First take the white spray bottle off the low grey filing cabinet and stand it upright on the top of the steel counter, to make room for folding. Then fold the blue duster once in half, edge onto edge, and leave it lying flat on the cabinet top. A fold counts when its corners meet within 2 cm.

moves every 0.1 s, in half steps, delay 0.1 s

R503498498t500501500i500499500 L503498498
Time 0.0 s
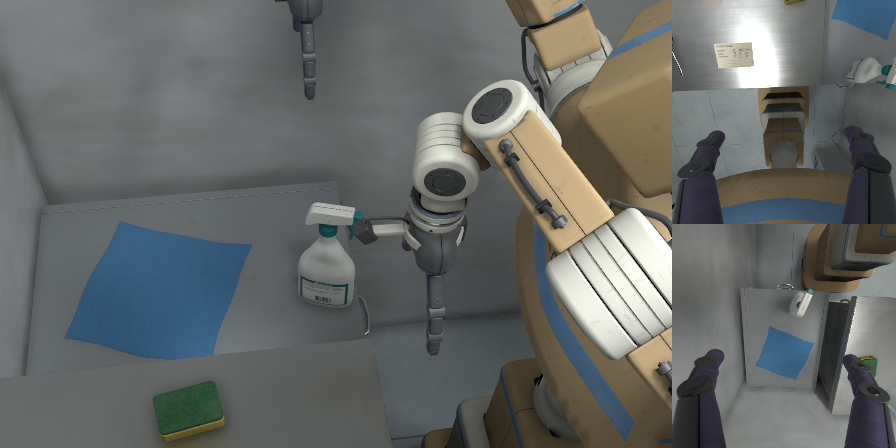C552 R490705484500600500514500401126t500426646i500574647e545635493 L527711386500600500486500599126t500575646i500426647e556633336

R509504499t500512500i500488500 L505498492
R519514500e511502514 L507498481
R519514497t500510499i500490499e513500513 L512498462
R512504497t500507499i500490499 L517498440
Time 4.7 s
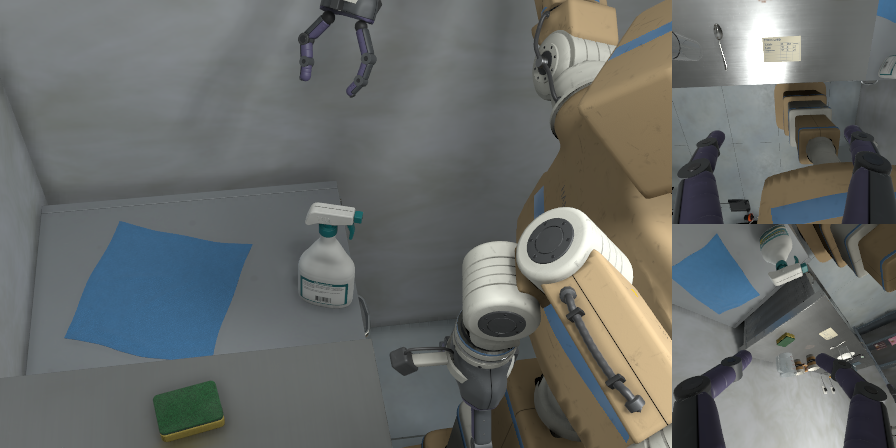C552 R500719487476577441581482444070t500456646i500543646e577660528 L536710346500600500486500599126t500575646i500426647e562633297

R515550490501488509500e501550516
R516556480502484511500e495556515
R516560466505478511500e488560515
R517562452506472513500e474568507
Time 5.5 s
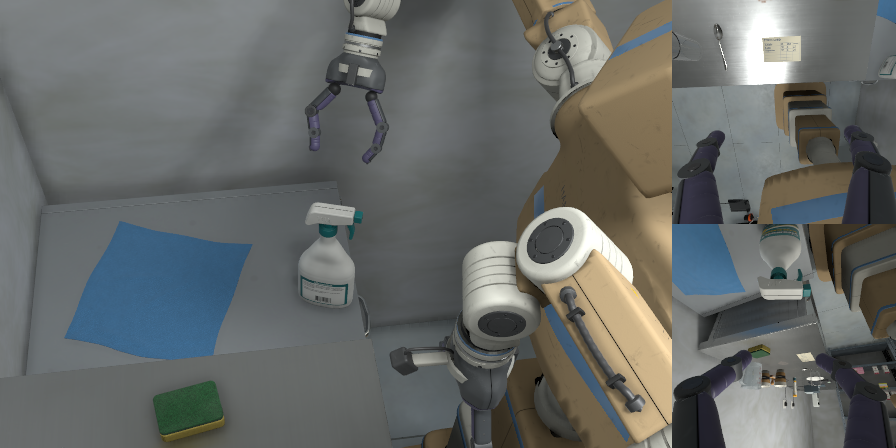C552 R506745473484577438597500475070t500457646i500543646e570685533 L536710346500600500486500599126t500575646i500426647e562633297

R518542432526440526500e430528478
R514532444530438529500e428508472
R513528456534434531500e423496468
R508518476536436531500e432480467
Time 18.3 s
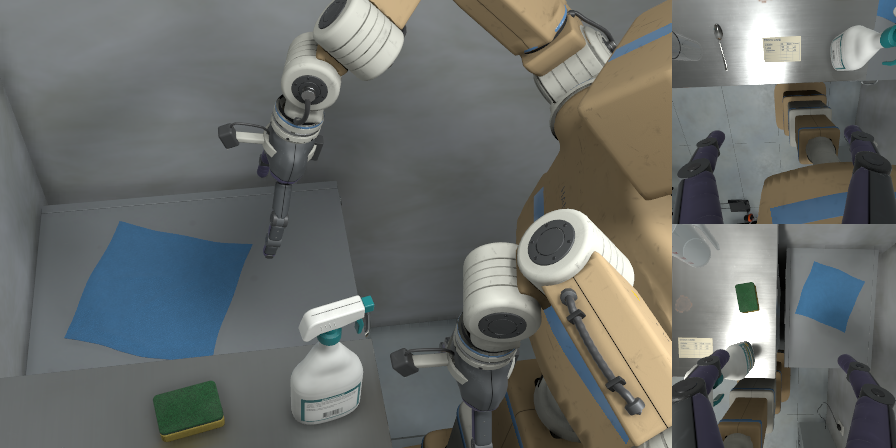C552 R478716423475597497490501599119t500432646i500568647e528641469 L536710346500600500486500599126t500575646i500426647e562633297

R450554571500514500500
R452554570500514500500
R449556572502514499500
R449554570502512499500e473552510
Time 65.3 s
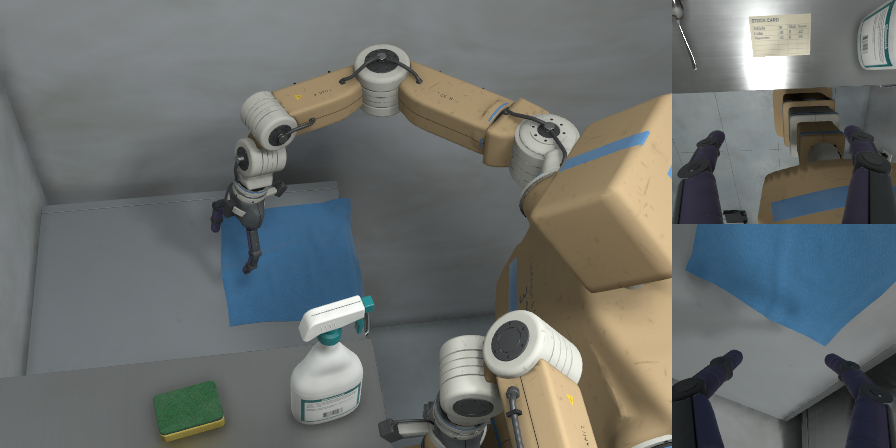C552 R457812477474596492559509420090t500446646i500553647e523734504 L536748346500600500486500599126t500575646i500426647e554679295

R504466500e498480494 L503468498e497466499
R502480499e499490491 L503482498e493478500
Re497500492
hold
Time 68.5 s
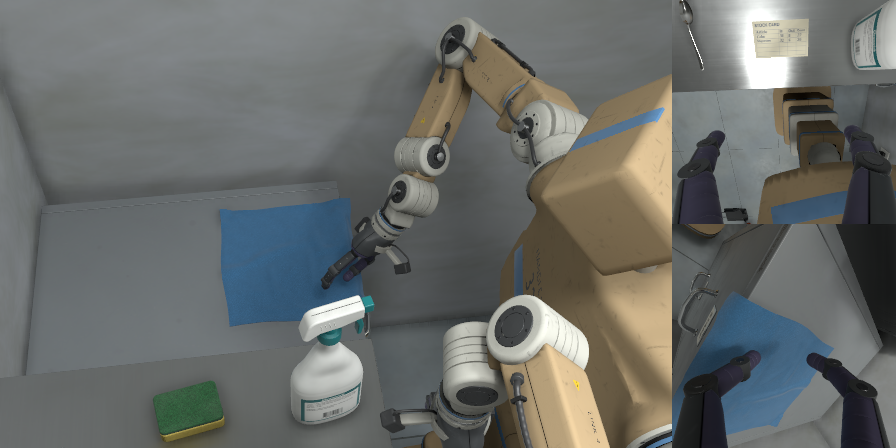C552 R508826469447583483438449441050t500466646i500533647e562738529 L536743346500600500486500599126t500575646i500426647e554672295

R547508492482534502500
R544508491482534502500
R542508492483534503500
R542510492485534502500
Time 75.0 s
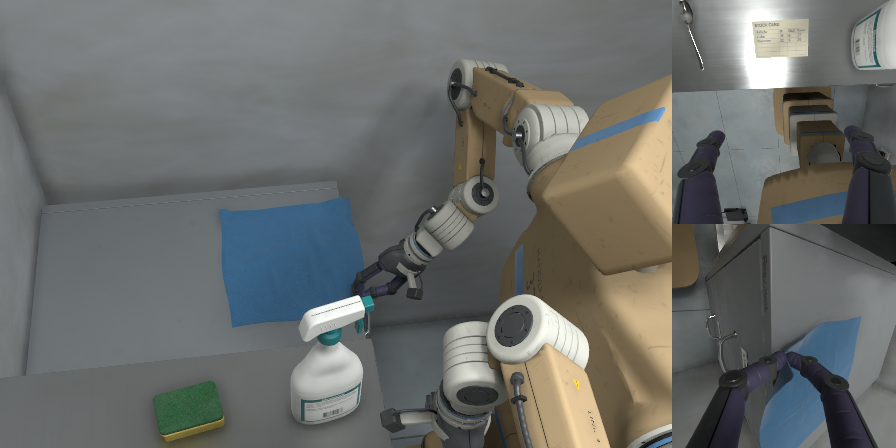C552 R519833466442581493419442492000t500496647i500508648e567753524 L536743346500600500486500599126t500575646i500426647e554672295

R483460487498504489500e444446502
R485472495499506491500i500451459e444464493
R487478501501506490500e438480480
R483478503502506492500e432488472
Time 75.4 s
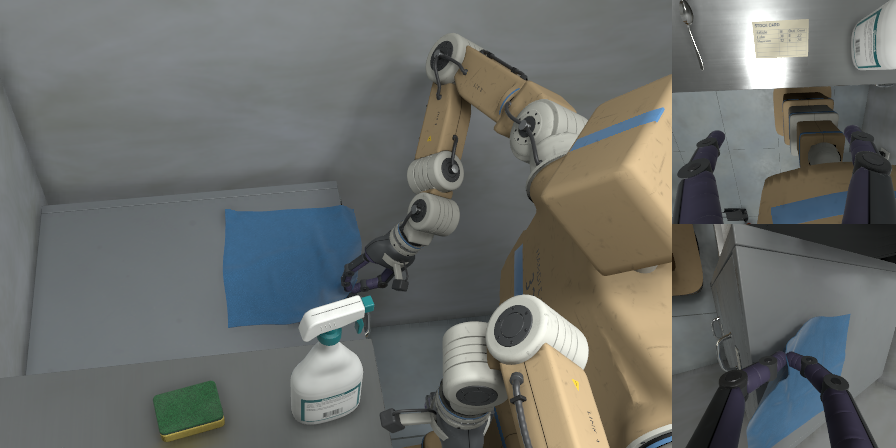C552 R514824463448585494415447496000t500496646i500508647e556743525 L536743346500600500486500599126t500575646i500426647e554672295

R476478503502506492500e428488465
R457474499503508486500e417484455
R436466496503512482500
R426468492503516479500e425466448
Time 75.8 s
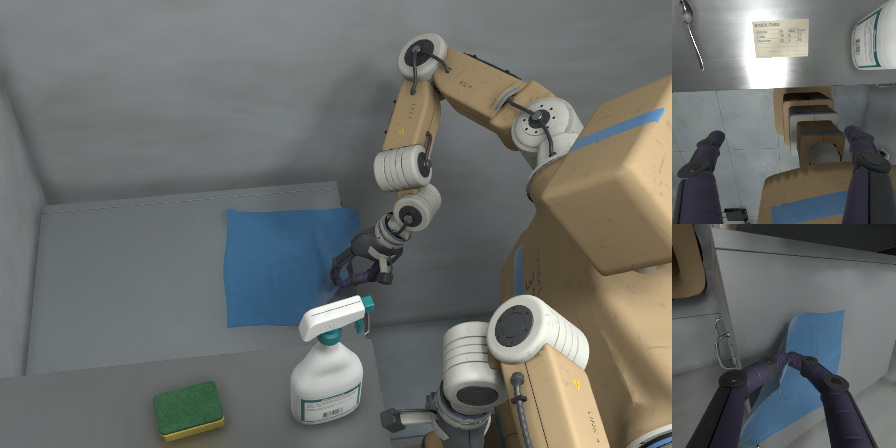C552 R507819463453588496412453500000t500496646i500508648e542740519 L536743346500600500486500599126t500575646i500426647e554672295

R424474489503516482500e433460450
R422482485503514482500e441466447
R422492485501512483500e451478448
R424506484501512483500
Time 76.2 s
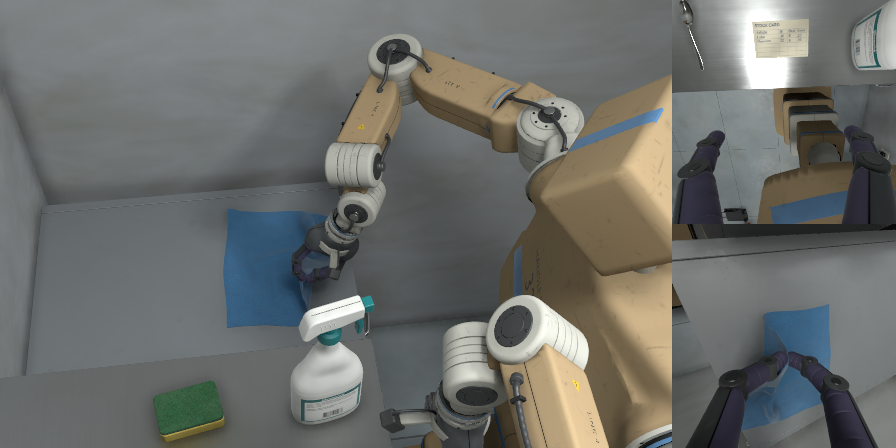C552 R491814462466594502406466509000t500496646i500508648e528732509 L536743346500600500486500599126t500575646i500426647e554672295

R429518485499512484500
R445518487500510488500
R462514493500508493500
R483506496
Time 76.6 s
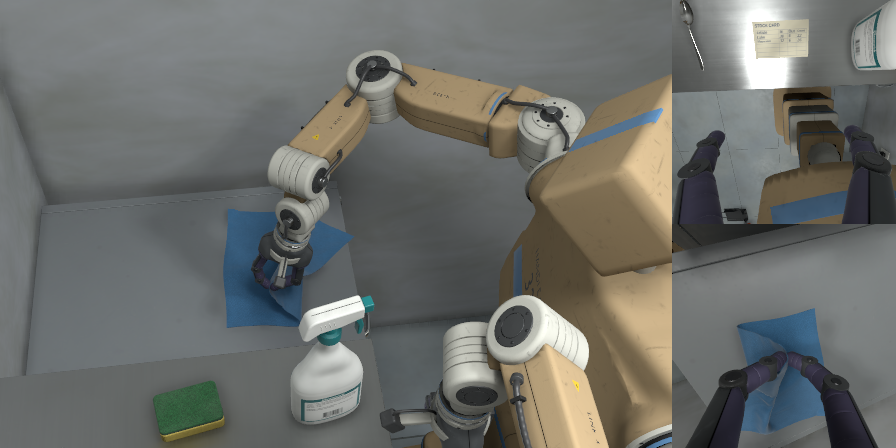C552 R476818459478597504404478518000t500496646i500509648e520732497 L536743346500600500486500599126t500575646i500426647e554672295

R496500498500500500500
hold
hold
hold
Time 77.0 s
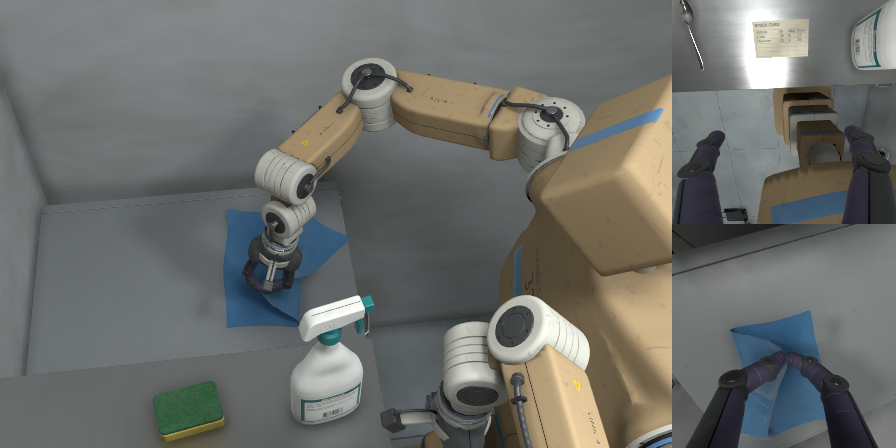C552 R473819459480598504404479519000t500496646i500509648e519733495 L536743346500600500486500599126t500575646i500426647e554672295

hold
hold
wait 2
R493506497500494500500
R485518495500486500500
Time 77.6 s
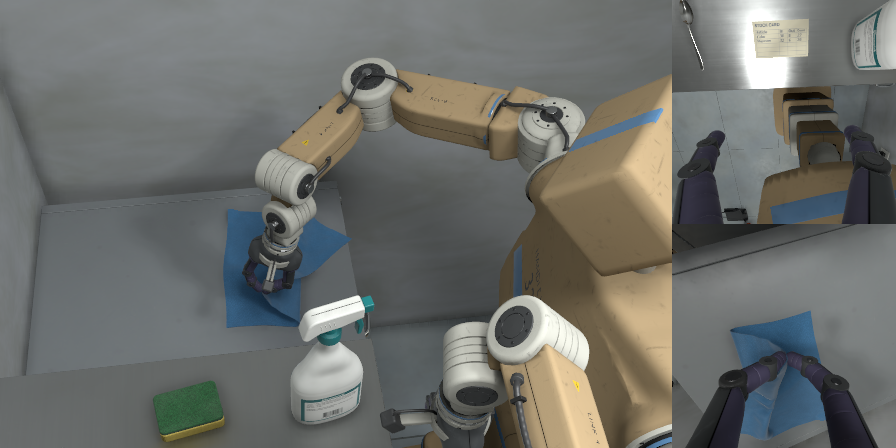C552 R473819459480598504404479519000t500496646i500509648e519733495 L536743346500600500486500599126t500575646i500426647e554672295

R479532492500482500500
R475542490500480500500
R476546489501482502500
R482546490499486503500i500450458
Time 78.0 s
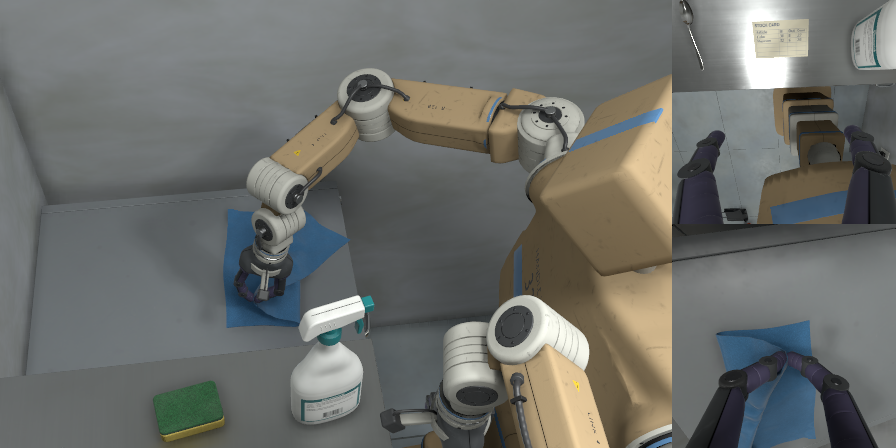C552 R468826457480598501402480507000t500496646i500509648e517736491 L536743346500600500486500599126t500575646i500426647e554672295

R487538494499492503500
R488532496
R491520494
R496512498
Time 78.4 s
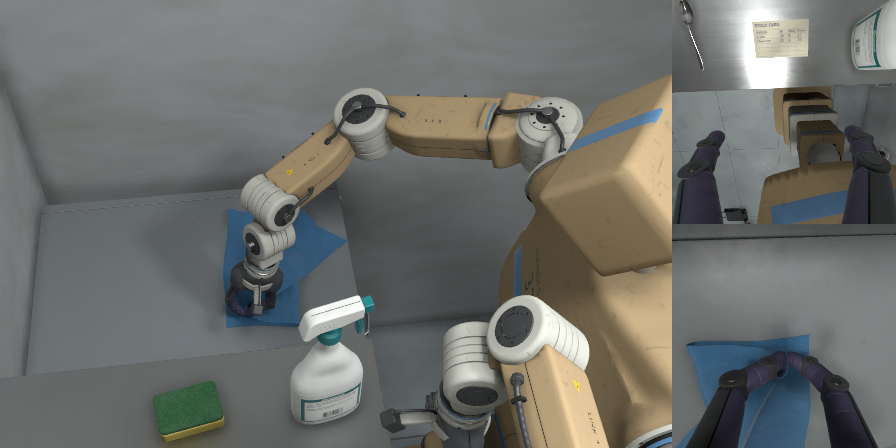C552 R464835456480598500402480500000t500496646i500509648e516741485 L536743346500600500486500599126t500575646i500426647e554672295

hold
R502498499
hold
hold
R502496499500498500500
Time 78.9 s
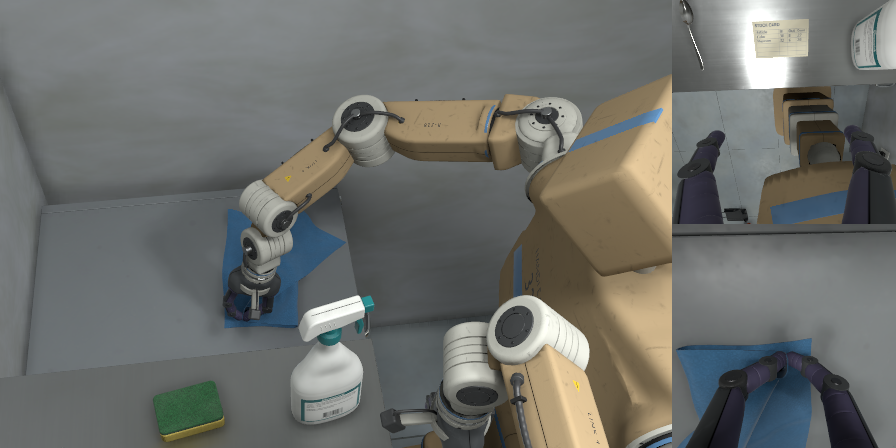C552 R463837456479598500402479500000t500496646i500509648e516742484 L536743346500600500486500599126t500575646i500426647e554672295

hold
R502496496500500500500
R504496491
R503496489
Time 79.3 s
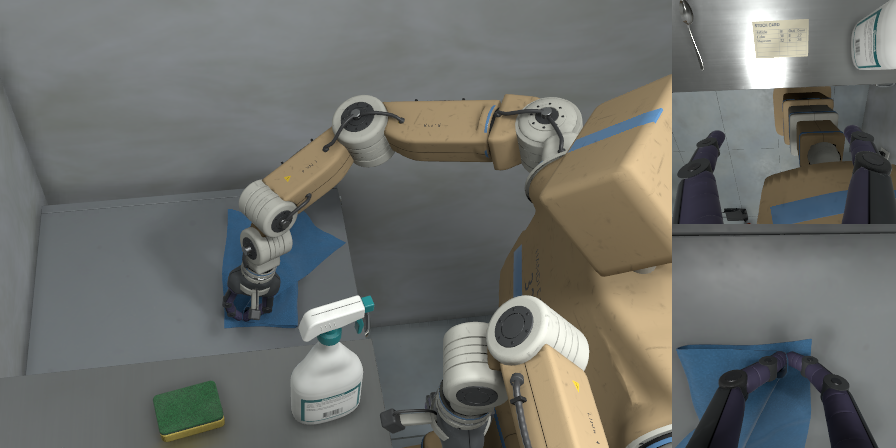C552 R463837455479598500402479500000t500496646i500509648e516742484 L536743346500600500486500599126t500575646i500426647e554672295

hold
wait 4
R503496501
hold
hold
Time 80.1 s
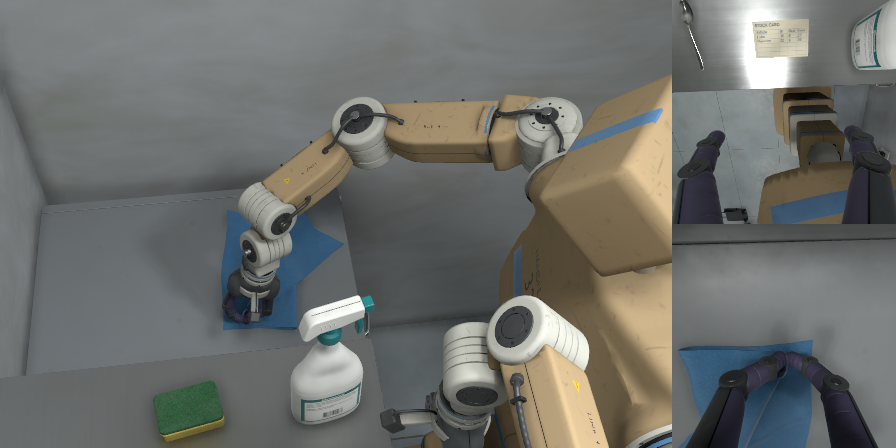C552 R463837454479598500402479500000t500496646i500509648e516743483 L536743346500600500486500599126t500575646i500426647e554672295

hold
R500496500t500530479i500455465
R497494499t500508492i500478485
R497492499t500481499i500511497
R497490499t500472500i500524499
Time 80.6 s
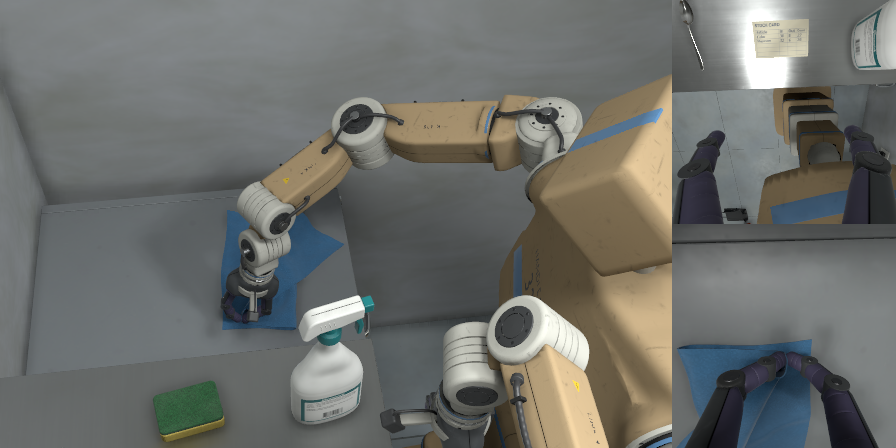C552 R462837454479598500402479500000t500494645i500508647e516742483 L536743346500600500486500599126t500575646i500426647e554672295

R494488499t500470501i500529500
R492486498t500485500i500519501
R490488499t500497500i500507500
R486490500
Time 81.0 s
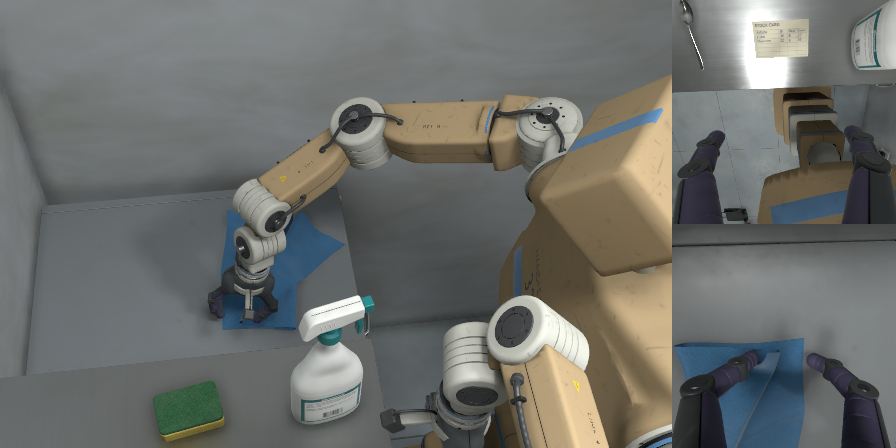C552 R460835454479598500402479500052t500465645i500533646e515741481 L536743346500600500486500599126t500575646i500426647e554672295

R473494498i500499501
R464500499
R471504499
R485504498
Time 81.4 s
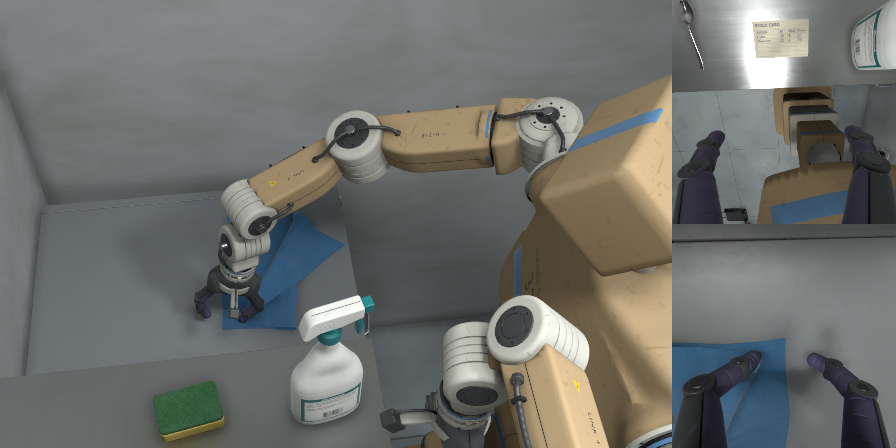C552 R454835454480598500402480500050t500466646i500533647e513741474 L536743346500600500486500599126t500575646i500426647e554672295

R492504498
R496502500
R498500501
R500496500
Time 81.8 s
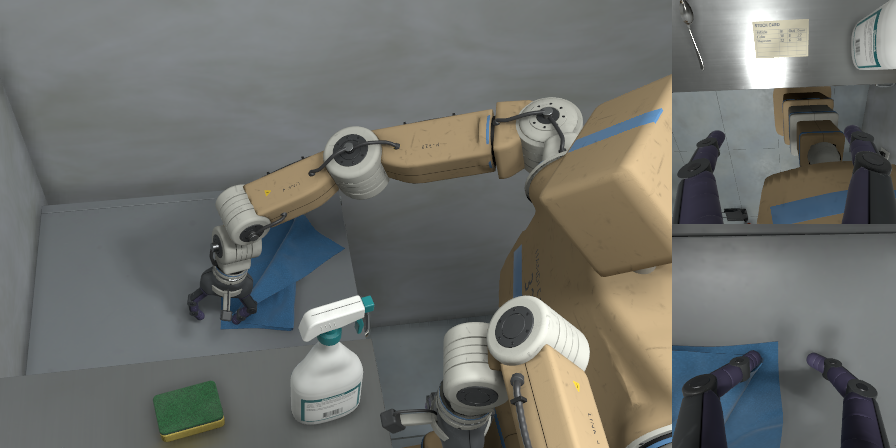C552 R451837454480598500402480500050t500466646i500533647e513743467 L536743346500600500486500599126t500575646i500426647e554672295

R502486499
R503474501
R506454501
R504442500
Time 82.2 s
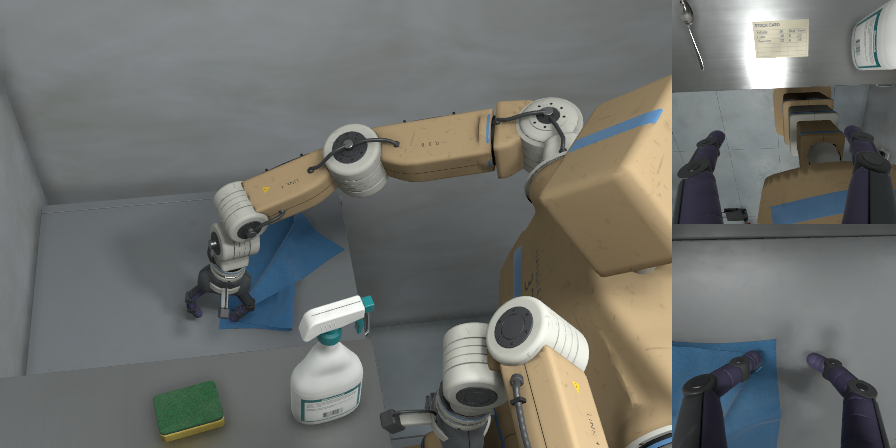C552 R450833454479598500402479500050t500466646i500533647e512742467 L536743346500600500486500599126t500575646i500426647e554672295

R504450500
R504466500
R504480500
hold
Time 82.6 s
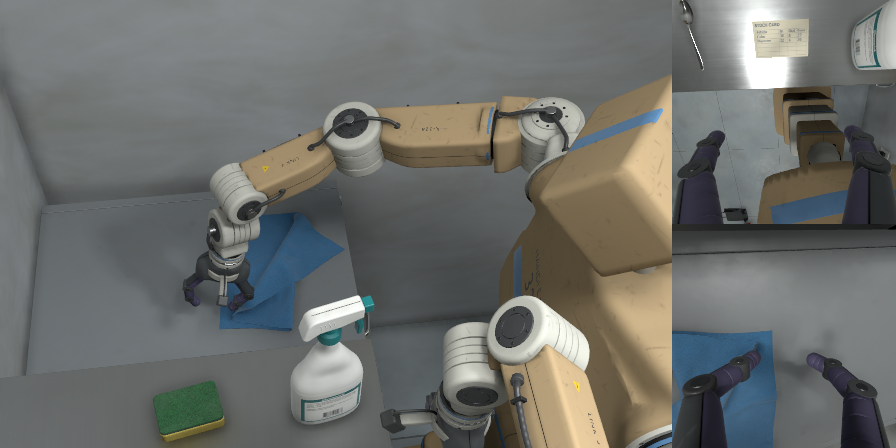C552 R450824454479598500402479500050t500466646i500533647e512736473 L536743346500600500486500599126t500575646i500426647e554672295

hold
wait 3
R506498498
hold
hold
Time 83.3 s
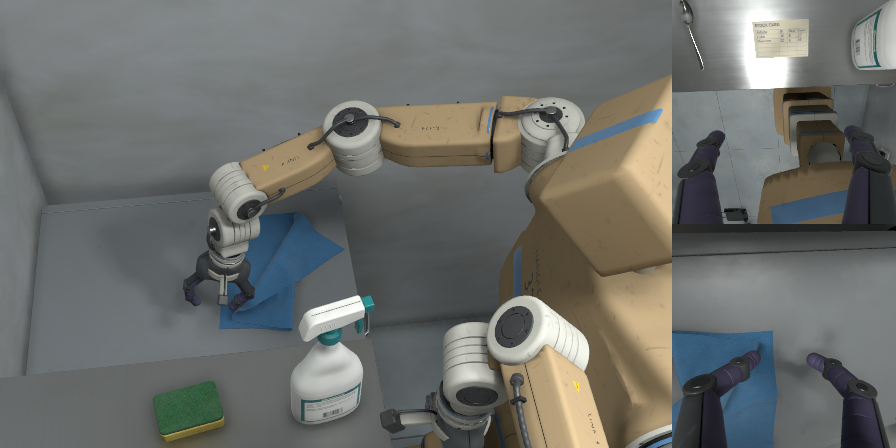C552 R451824454479598500402479500050t500466646i500533647e512736473 L536743346500600500486500599126t500575646i500426647e554672295

hold
R514498510t500492500i500508499e500494512
R525500525501500497500
R538502542500498496500i500507500
R552504557500496493500
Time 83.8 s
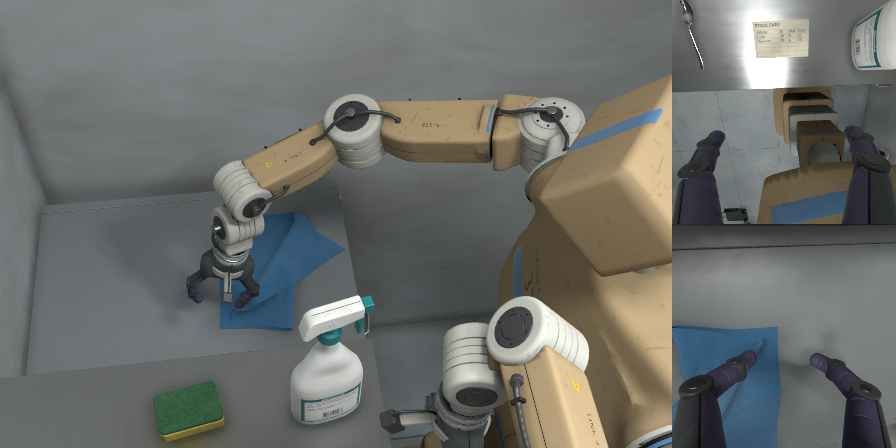C552 R453825457480598500402480500061t500461646i500538646e512735477 L536743346500600500486500599126t500575646i500426647e554672295

R560506566500496493500
R566508572500498493500
R565508570499498491500
R563508569499496491500
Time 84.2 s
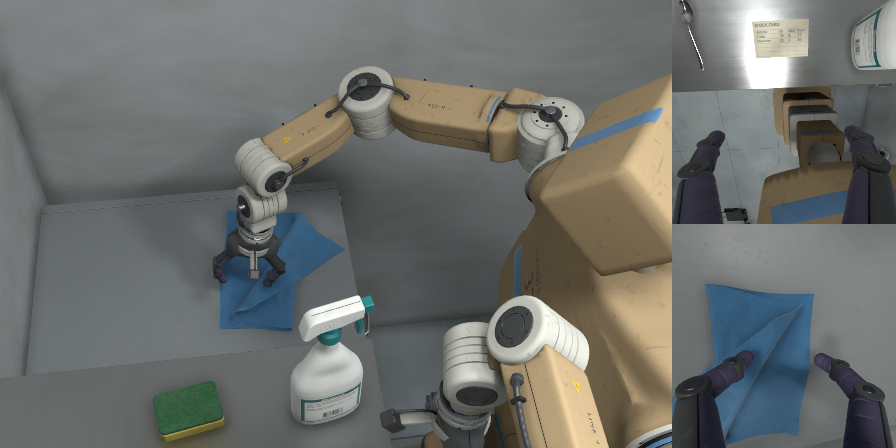C552 R465827470485599500401485497066t500459646i500541647e519735494 L536743346500600500486500599126t500575646i500426647e554672295

R564508568501496490500
R565508570501496490500
R563510569500498493500e537492548
R557512561500498493500
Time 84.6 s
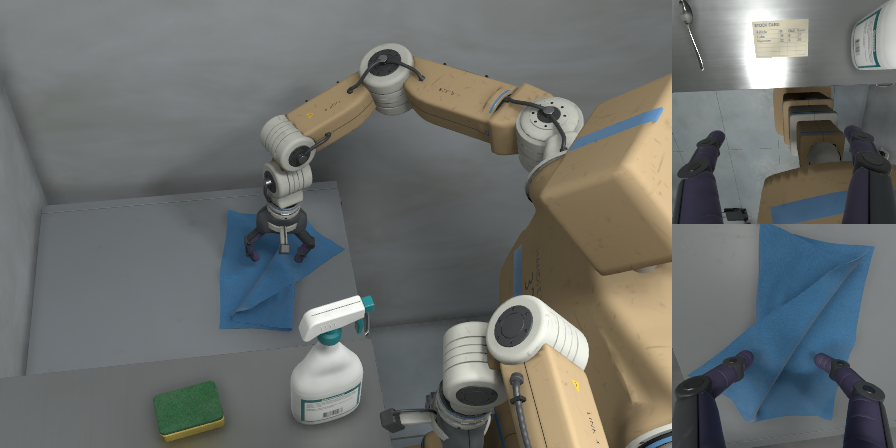C552 R479829486491600500401491495066t500459646i500541647e528735508 L536743346500600500486500599126t500575646i500426647e554672295

R547520548500498493500
R532528532500498496500
R517528515
R505524504
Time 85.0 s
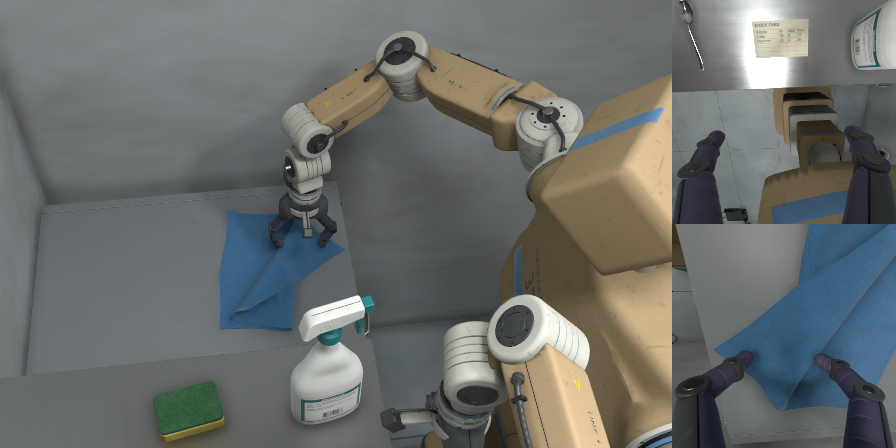C552 R489835497495600499400495493066t500459646i500541647e534735514 L536743346500600500486500599126t500575646i500426647e554672295

R502516499
R503506498
R503502498
hold
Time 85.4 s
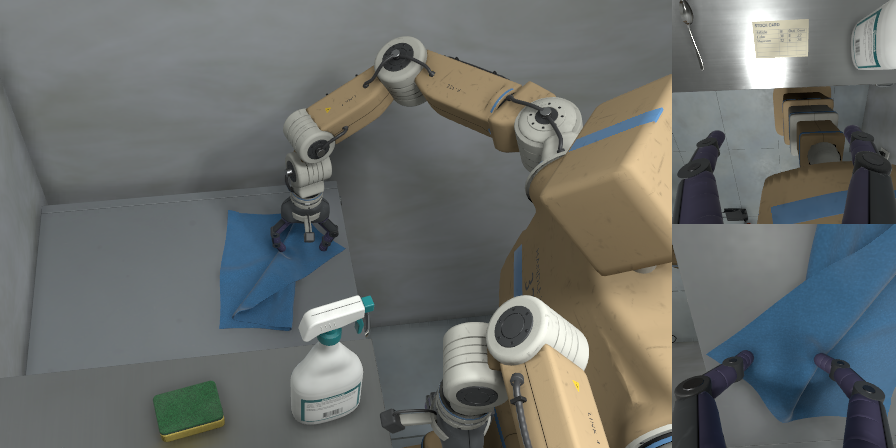C552 R490838497496600499400496493066t500459646i500541647e534737513 L536743346500600500486500599126t500575646i500426647e554672295

Rt500499501
hold
hold
R510502501501500502500
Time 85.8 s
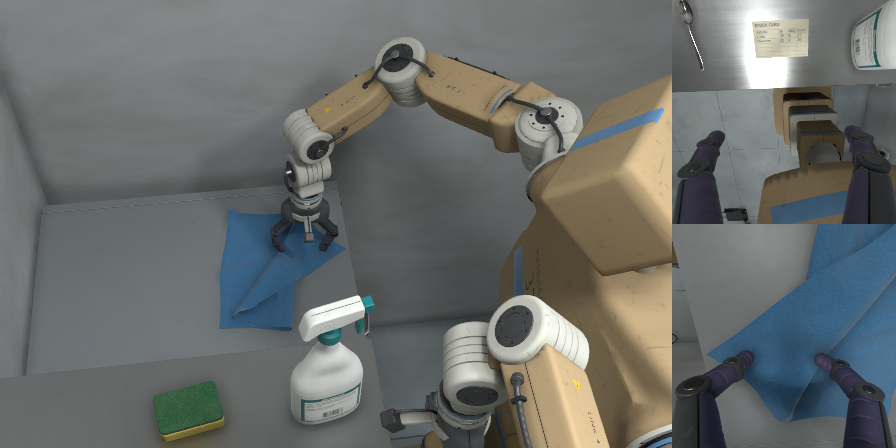C552 R490838497496600499400496493065t500459646i500541647e534737513 L536743346500600500486500599126t500575646i500426647e554672295

R520502502
R533502503t500497501
R541502505
R536502505t500496501
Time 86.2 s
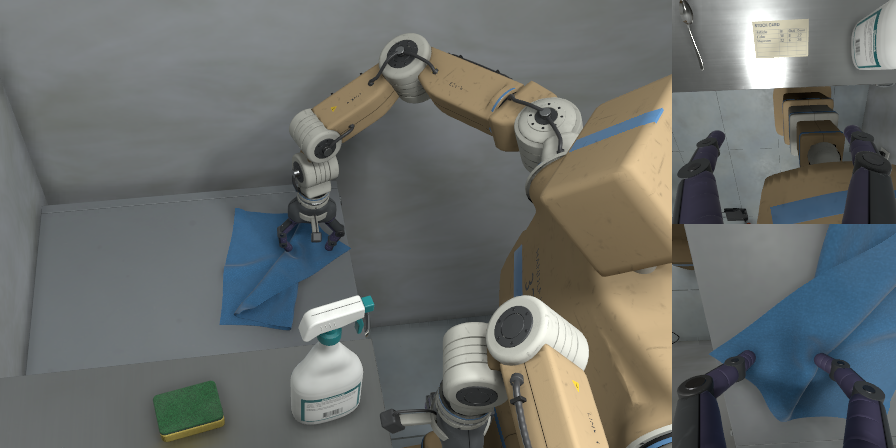C552 R494838498496600500400496493064t500461646i500541647e536736515 L536743346500600500486500599126t500575646i500426647e554672295

R528500504t500496501
R517488501t500495501
R512476500499500506500t500496500
R519470500498498515500t500500499
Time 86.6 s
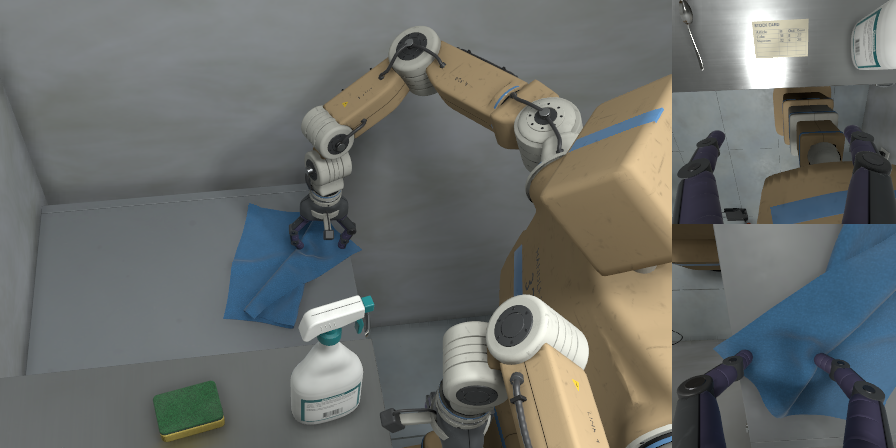C552 R499837498496600500400496493068t500456647i500541647e540735519 L536743346500600500486500599126t500575646i500426647e554672295

R534468502497496525500t500502499
R544474503496496531500
R548480501495496536500
R548488501493496538500t500501500 L502498499
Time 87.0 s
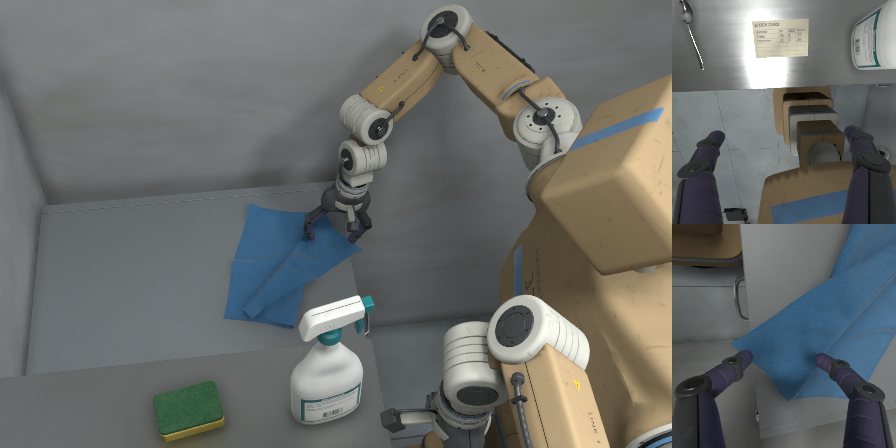C552 R505832499476597498403476491067t500458646i500541647e554731527 L536743346500600500486500599126t500575646i500426647e554672295

R549494502493496538500
R550500501494496539500
R547502503496496538500
R540502508497496533500
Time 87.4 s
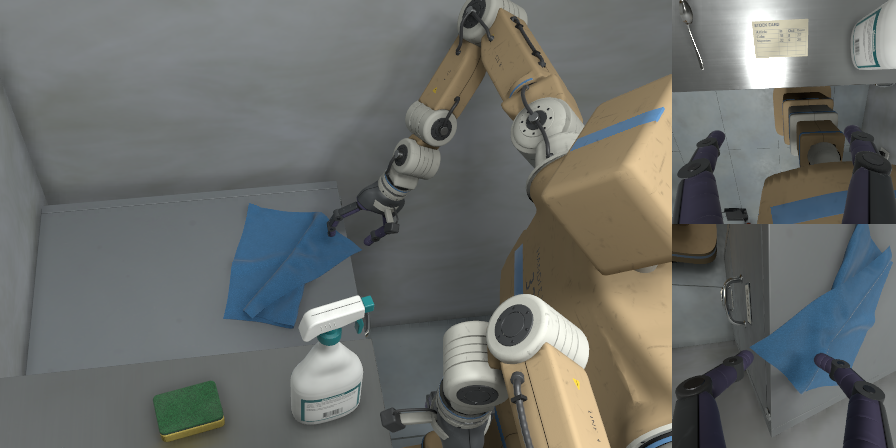C552 R515831499451587493414451490066t500459646i500541647e570725533 L536743346500600500486500599126t500575646i500426647e554672295

R529500505497498525500
R518500503
hold
hold
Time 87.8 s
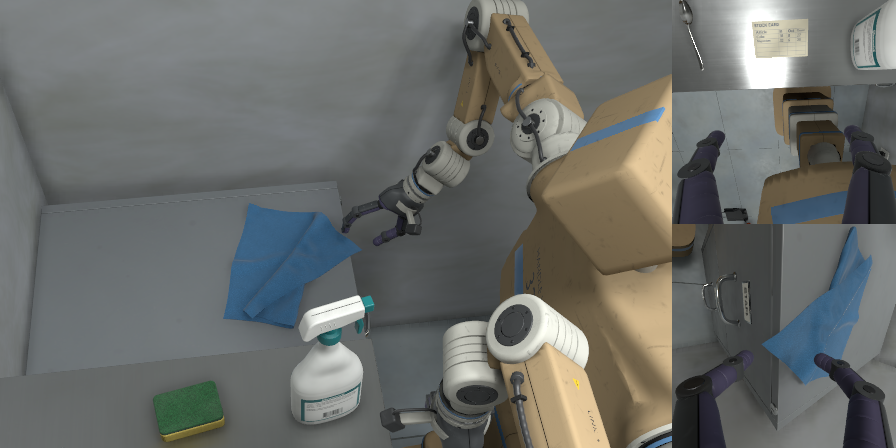C552 R520831500440579491421439489066t500459646i500541647e572727533 L536743346500600500486500599126t500575646i500426647e554672295

R502498499501498502500
hold
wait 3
R501496497
R498496497
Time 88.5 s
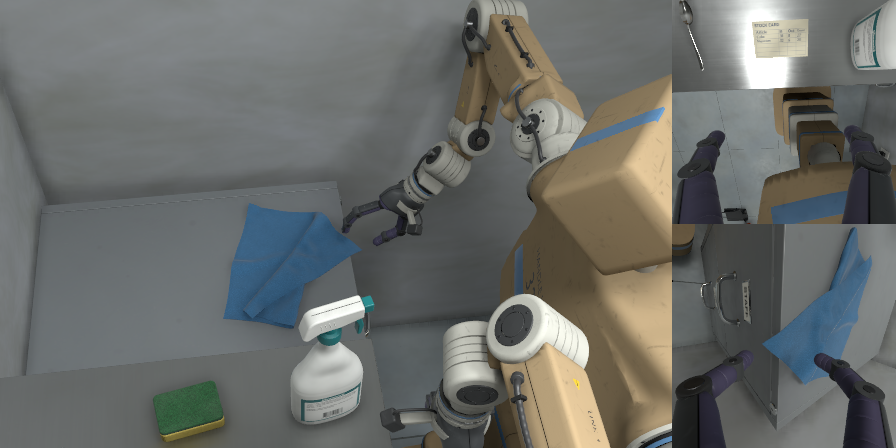C552 R520832500439579491422439489066t500459646i500541647e571727533 L536743346500600500486500599126t500575646i500426647e554672295

hold
hold
hold
R501514497t500505500i500495500
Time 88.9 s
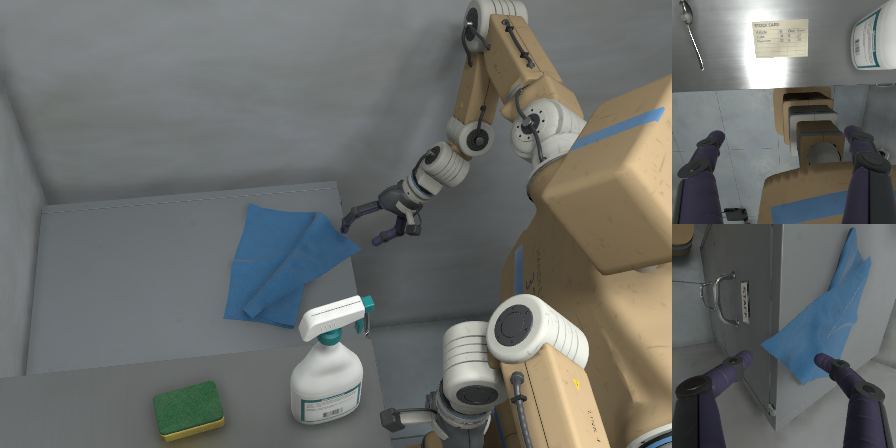C552 R519831500439579491422439489066t500459646i500541647e571727533 L536743346500600500486500599126t500575646i500426647e554672295

R498534497
R494546494t500501500i500498500
R492550495t500508499i500488498
R483536496t500501500i500498500
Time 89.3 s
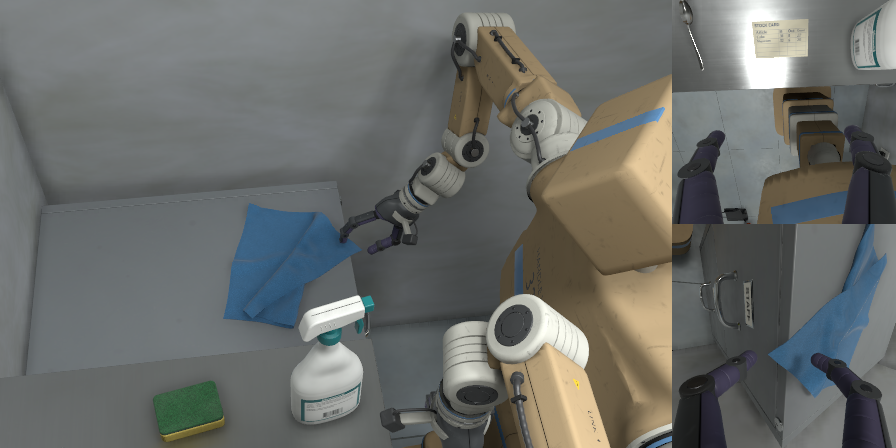C552 R518840499439579491422438489058t500462646i500537647e567733531 L536743346500600500486500599126t500575646i500426647e554672295

R475518494
R470504493
R470494493i500502500
R482478495
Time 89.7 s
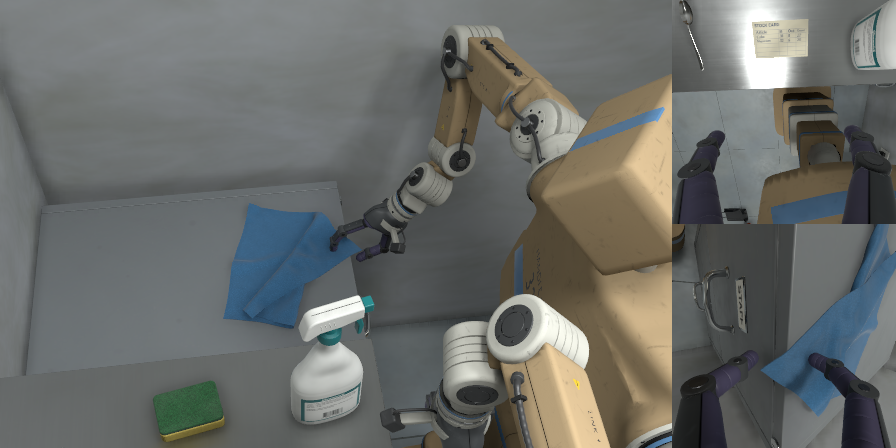C552 R512844498439579491422438489054t500464646i500535647e563738529 L536743346500600500486500599126t500575646i500426647e554672295

R493466497
R500462500
R504464500
R504468500
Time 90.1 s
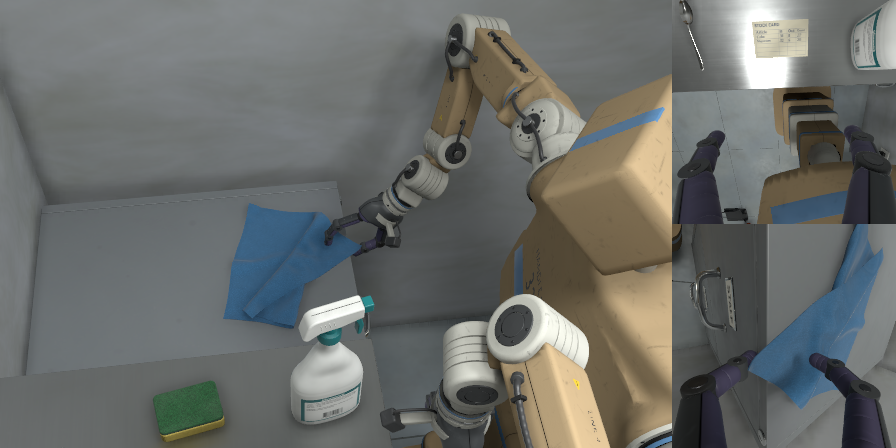C552 R510838498439579491422439489055t500464646i500536647e565734531 L536743346500600500486500599126t500575646i500426647e554672295

R503474498
R503484498
hold
hold
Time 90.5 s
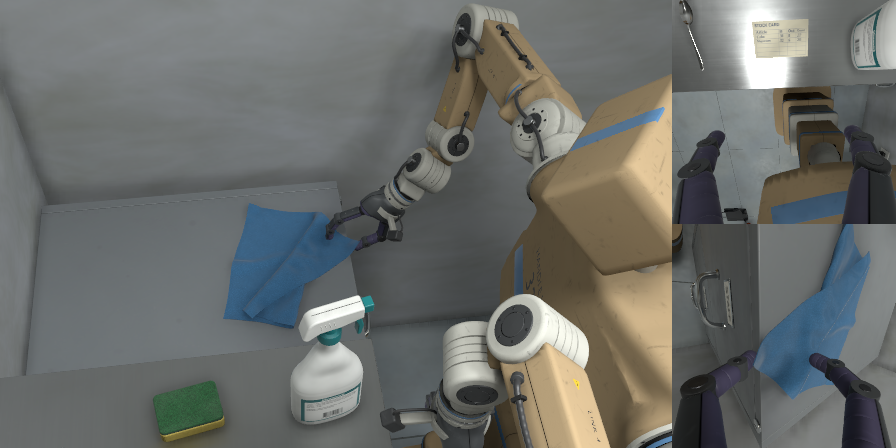C552 R511834498439579491422439489055t500464646i500536647e567731532 L536743346500600500486500599126t500575646i500426647e554672295

R504498500t500505500i500495500
R507500500
R507502500t500505500i500495500
R507502500t500505500i500495500
R506500498t500505500i500495500
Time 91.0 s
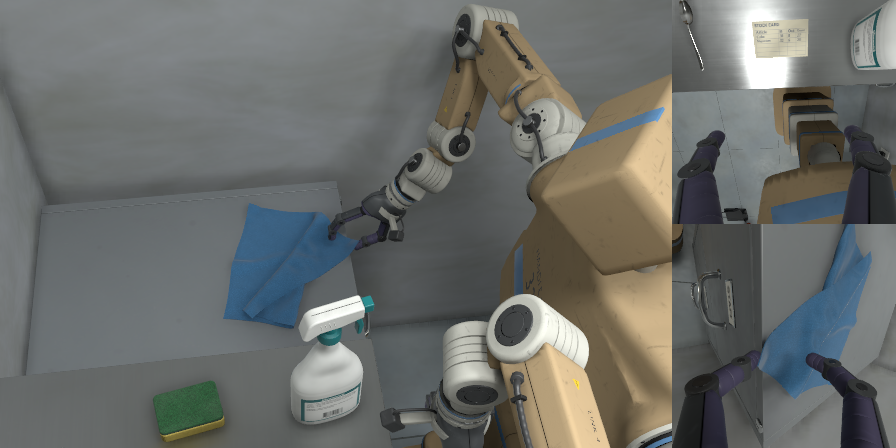C552 R512834498439579491422439489046t500468646i500531647e567731532 L536743346500600500486500599126t500575646i500426647e554672295

R506500498t500505500i500495500
R506502498t500505500i500495500
R507502500t500505500i500495500
R507500500t500505500i500495500
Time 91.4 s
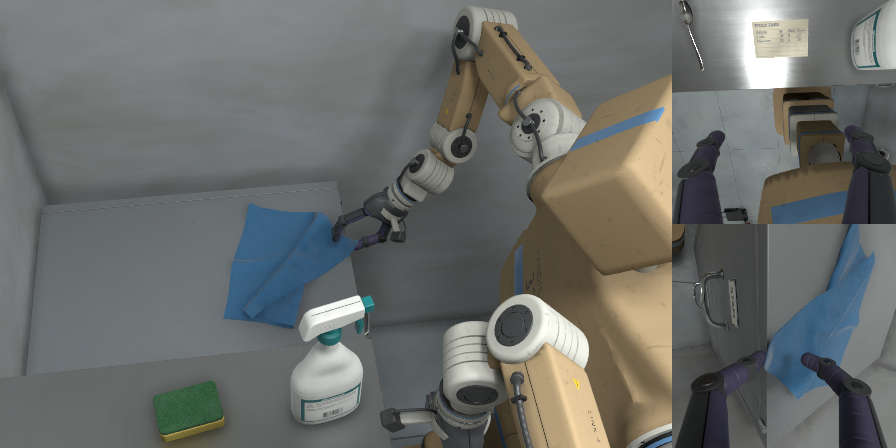C552 R513835498439579491422439489034t500475646i500526647e567731532 L536743346500600500486500599126t500575646i500426647e554672295

R507500500t500505500i500495500
R507500500t500505500i500495500
R507500500t500505500i500495500
R506502498t500505500i500495500
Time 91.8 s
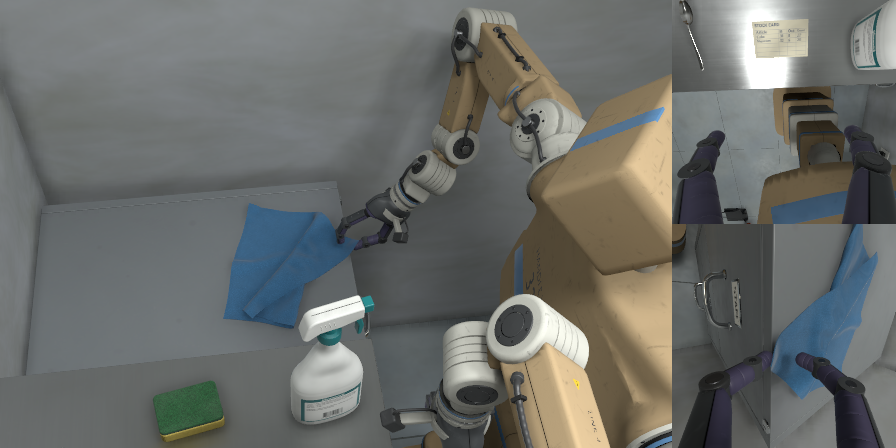C552 R514836499439579491422439489022t500481646i500520647e567732531 L536743346500600500486500599126t500575646i500426647e554672295

R506502498t500505500i500495500
R507500500t500505500i500495500
R507500500t500505500i500495500
R507500500t500505500i500495500
